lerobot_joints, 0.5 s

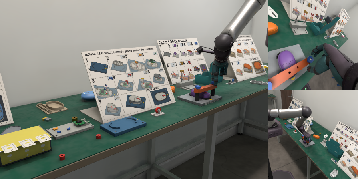R joints 40 80 44 117 49 -75 -32, 451 -67 889, -1 -1 -100, 57 -82 0, 44, tips 15 17 125, 24 77 125, 6 76 125, -10 40 66, -21 39 59. Torso joints 871. Base. Camera -227 1056 1187, 73 -63 -27, -65 -76 1
{"j1.pos": 39.9, "j2.pos": 80.5, "j3.pos": 43.8, "j4.pos": 116.7, "j5.pos": 49.2, "j6.pos": -74.6, "j7.pos": -32.0, "grip.pos": 46, "thumb_x.pos": 14.8, "thumb_y.pos": 17.1, "thumb_z.pos": 124.6, "index_x.pos": 23.6, "index_y.pos": 76.6, "index_z.pos": 125.4, "middle_x.pos": 6.5, "middle_y.pos": 76.4, "middle_z.pos": 125.3, "ring_x.pos": -9.9, "ring_y.pos": 40.3, "ring_z.pos": 65.8, "little_x.pos": -21.3, "little_y.pos": 39.2, "little_z.pos": 59.4, "t1.pos": 871.5, "forward.pos": 0.0, "left.pos": 0.0, "turn_left.pos": 0.0}

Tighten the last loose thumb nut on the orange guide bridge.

{"j1.pos": 49.4, "j2.pos": 72.8, "j3.pos": 33.3, "j4.pos": 119.6, "j5.pos": 8.8, "j6.pos": -37.8, "j7.pos": -55.1, "grip.pos": 46, "thumb_x.pos": 14.6, "thumb_y.pos": 17.4, "thumb_z.pos": 124.6, "index_x.pos": 23.7, "index_y.pos": 76.1, "index_z.pos": 126.2, "middle_x.pos": 6.5, "middle_y.pos": 76.4, "middle_z.pos": 125.2, "ring_x.pos": -9.9, "ring_y.pos": 40.4, "ring_z.pos": 65.3, "little_x.pos": -20.7, "little_y.pos": 38.7, "little_z.pos": 59.3, "t1.pos": 872.2, "forward.pos": 0.0, "left.pos": 0.1, "turn_left.pos": 0.0}
